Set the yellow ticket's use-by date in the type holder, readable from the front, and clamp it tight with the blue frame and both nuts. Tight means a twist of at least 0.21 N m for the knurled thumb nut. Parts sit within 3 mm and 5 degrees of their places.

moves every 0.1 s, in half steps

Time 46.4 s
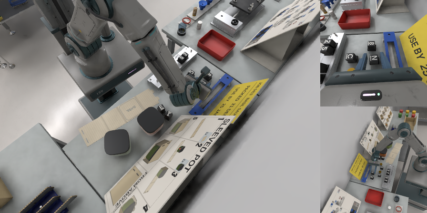C566 R552662349552560560576499435038e471561347

R499500498500500500462
hold
hold
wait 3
R500492500
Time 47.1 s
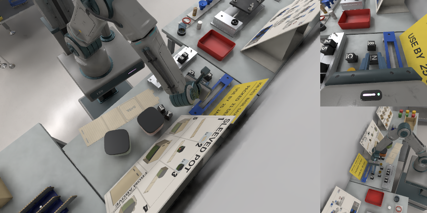C566 R552662349552560560576499435023e471561347

R500482500
R498462501
R497444502
R486440504
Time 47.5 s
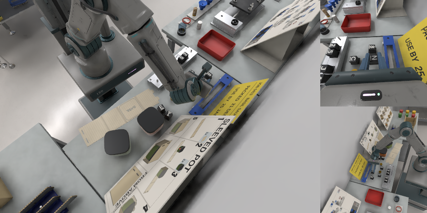C566 R552654349553560560576499435023e468558350

R472452507
R444472515
R417488521502502499500
R395496527500504500500
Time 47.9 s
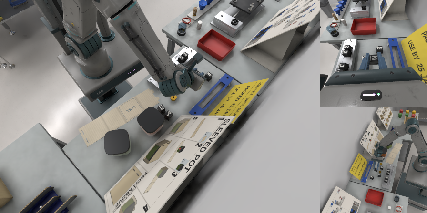C566 R541647352553560560575499434023e458551355

R386500531501504502500
R388500532501504502500
R398502528
R420504522
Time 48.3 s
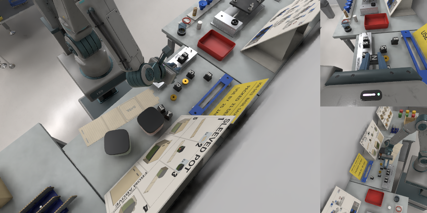C566 R517647359556560558572499431023e444544364

R446510516500500500500
R474522506
R491530501
R499528498
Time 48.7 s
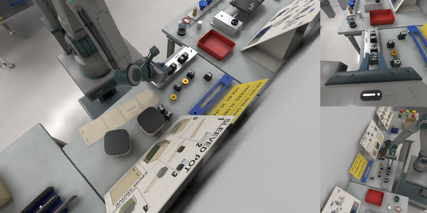C566 R510651361556560558573499431023e442544364

R500518500
R500508500
hold
R500500500
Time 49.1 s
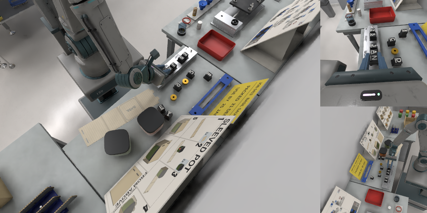C566 R510654361555560558573499431023e444545362

hold
hold
R500504500
R501508502498502501500
R501510502
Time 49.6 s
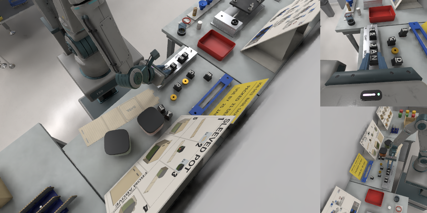C566 R510655361556560557572499431023e445545362

R500510500
R501512497
R500512500
R500510500
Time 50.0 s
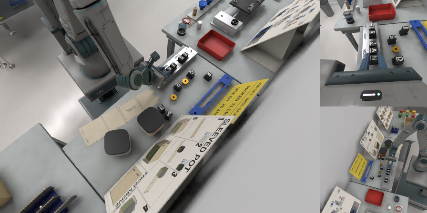C566 R510657361556560557572499431023e446546360

R500508500
R500506500
hold
hold
R500500500
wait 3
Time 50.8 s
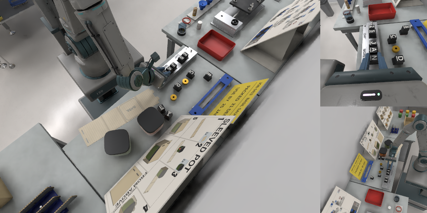C566 R510658361556560557572499431023e447546360

R500500500500500500515
hold
hold
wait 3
R500494500
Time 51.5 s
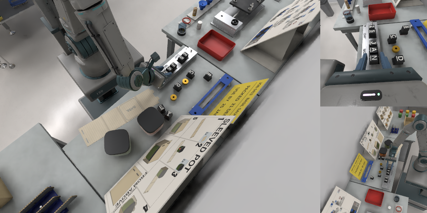C566 R510658361556560557572499431038e447546360

R500488500
R505478497
R516474493498500504505
R542480480493500509500
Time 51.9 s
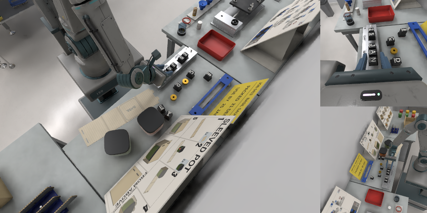C566 R512654360555561557572500430039e445545362

R567492467490500511505
R591498453487500513500
R606500444481500516505
R612500442481500518500
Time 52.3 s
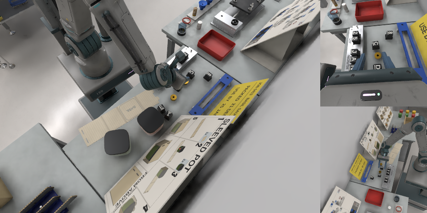C566 R530653351548572550572500431049e453548360

R613500444482500517505
R611500443481500516500
R601500447483500515503
R577504461486502511500
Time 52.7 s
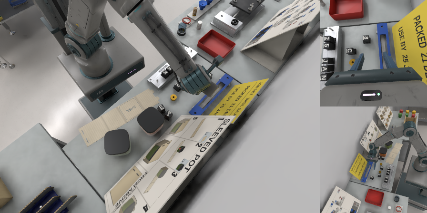C566 R553653339538583541573500431057e469556356

R552508474491502508500
R526518485
R509530492
R501528497
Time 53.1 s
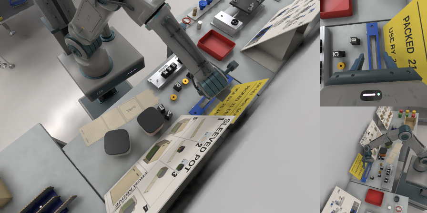C566 R560657335535586537572500431057e476561354

R498518501
R498510501
hold
hold
hold
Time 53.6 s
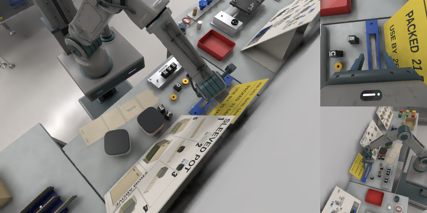C566 R560659335535586537572500431057e476561354

R500504500
R501510502498500501500
R504516502497500499500
R502520503
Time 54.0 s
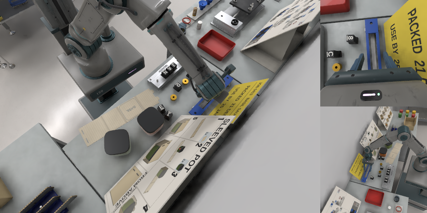C566 R561662336535586536572499431057e477562354

R500518500
R500512500
hold
hold
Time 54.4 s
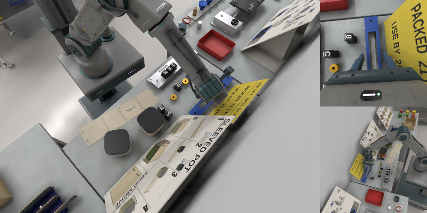C566 R561664336536586536572499431057e478563353

R500500500500500500460
R500500500500500500460
R500500500500500500460
R500500500500500500490
R500500500500500500490
R500500500500500500490
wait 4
R500494500
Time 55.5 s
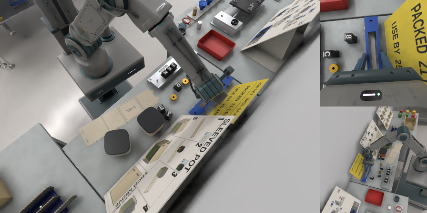C566 R561664336536586536572499431043e478563353

R500484500
R500464500
R497448502
R489448509
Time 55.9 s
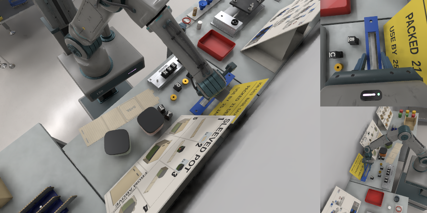C566 R561657336536586536572499431043e475560355

R479460519
R460478538
R440492556
R424498571
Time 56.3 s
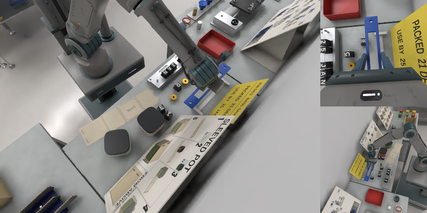C566 R552652343536586536572499431043e467554360

R416500578
R413500580
R414498579501498502500
R419498576
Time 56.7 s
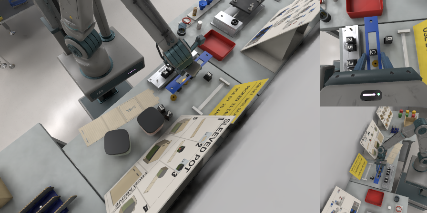C566 R534652361536586536572499431043e452545370

R428500566
R446500551
R464502533
R481506516
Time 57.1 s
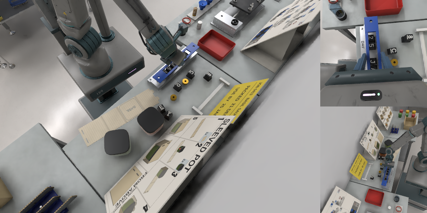C566 R522652372536586536572499431043e441542376

R494510506
R500508500
R500506500
hold
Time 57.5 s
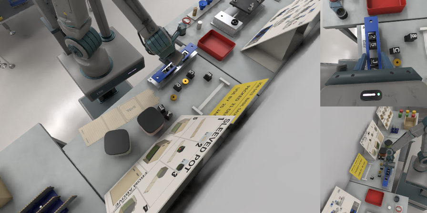C566 R522654373535586536573499431043e442542376

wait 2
R500500500
R502504499
R502508499500502500500
R500510500
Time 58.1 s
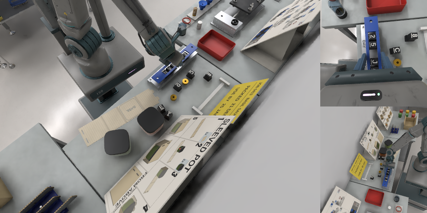C566 R522655373535586536572499431043e443542375

R498510501
R500510500
R500510500
R500510500
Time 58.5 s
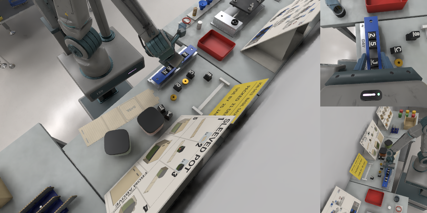C566 R522657373536586536572499431043e444543375

R499510498
R499510498
R500510500
R500510500
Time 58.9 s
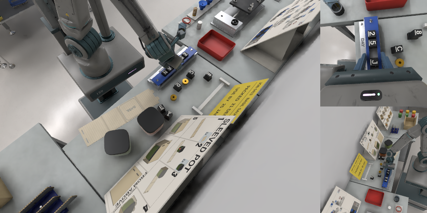C566 R522660373536586536572499430043e446543374

R500508500
hold
R498502501
hold
hold
R500500500500500500500
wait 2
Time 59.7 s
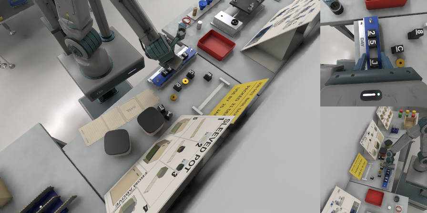C566 R522661373536586536572499431043e447543373

hold
R500500500500500500514
R500500500500500500513
hold
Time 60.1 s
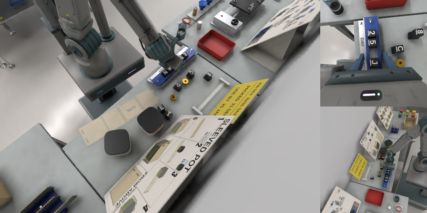C566 R522661373536586536572499431056e447543373

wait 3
R500494500
R498484501
R498470501500498500500
R499462498500492500500
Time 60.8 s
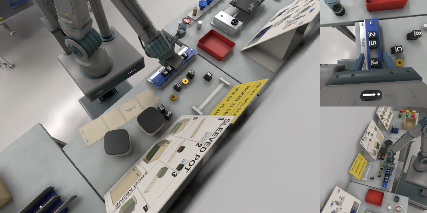C566 R522657373536586536572499431056e444543375

R500472493499478503500
R500486488498462504500
R500496484495440503500
R499500482492422502500
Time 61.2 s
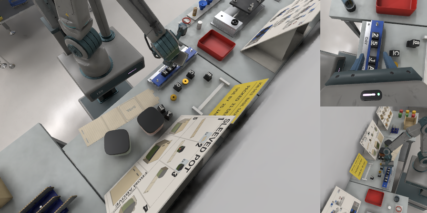C566 R522653371523588543589499454056e447544373

R499502479492412502500
R498500478492410502500
R496500477491410501500
R496500477492410498500
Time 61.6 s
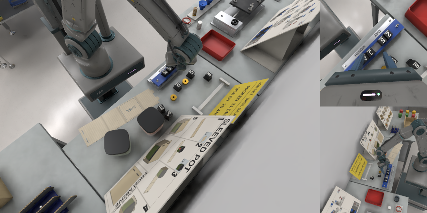C566 R521653366493590542598500518056e459548367

R498500478492408498500
R498500478492408495503
R498500478494410494500
R497500476494410494493
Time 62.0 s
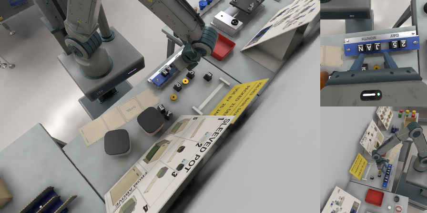C566 R521653361472593524565500576059e465551366

R498500478495408491500
R497500479497408490497
R497500479499410491500
R498500478499410491500
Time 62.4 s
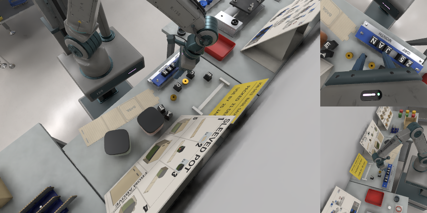C566 R520653356469595501502499600051e464551367

R498500478501408490500
R496498477502408492497
R497500476505410492507
R498500478505410492500
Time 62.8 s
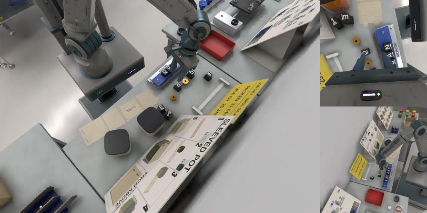C566 R520653351480597485439499579048e458548368

R498500478506408494500
R497498479507408496497
R497500476508408498507
R498500478511408498500
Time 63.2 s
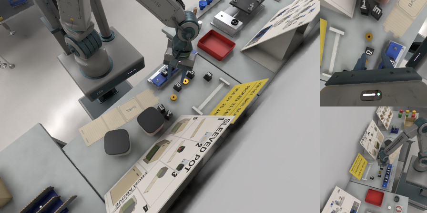C566 R519653347495598482403499522045e451545369

R498500478509410499500
R497500476509410499500
R496498477508408502500
R497500476508408505497
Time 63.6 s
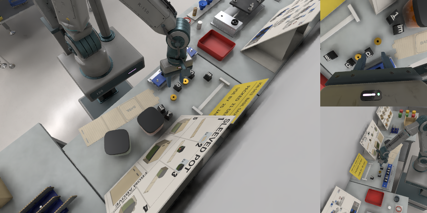C566 R519653342505599489410499457045e446544366

R498500478508408505507
R498500478506410506500
R499500482505426504500
R500502488503444505500e498508466
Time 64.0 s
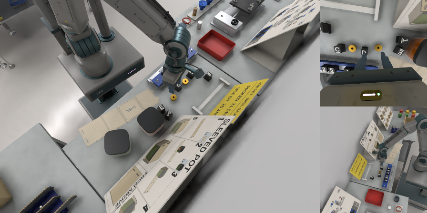C566 R518653337506600497453500412042e445545360

R498502489501454506500e485516436
R497500488501456506500e472530402
R496500486502452503500e465548374
R499500487502448503500e463570357
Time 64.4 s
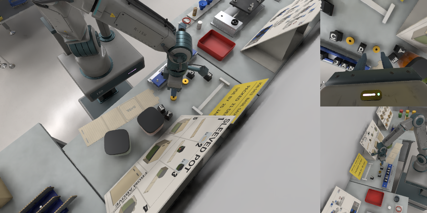C566 R518654335502600499486500401042e440552341

R502500487502450503500e470592352
R501504490499460503500e484592379
R499514494499474503500e494580413
R499530498499486503500e504564440
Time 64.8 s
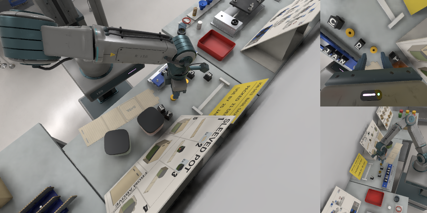C566 R518655333500600500516500401042e436570315

R502538499e509548460
R501530502500500500500e508528479
R499518503
R498508501
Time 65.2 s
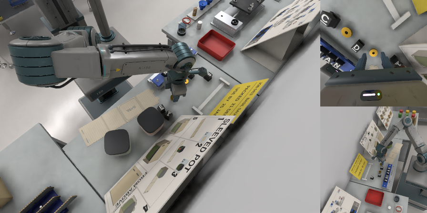C566 R518661333499600500518500402042e437577310

hold
hold
R500506500
R500512500
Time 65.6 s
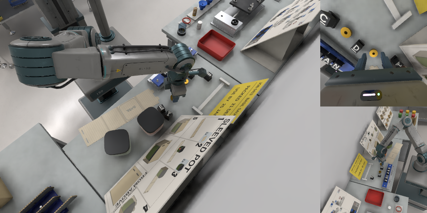C566 R518663333499600500518500402042e437577310

R500520500
R500526500501500497500
R503524501
R500516500500500500500
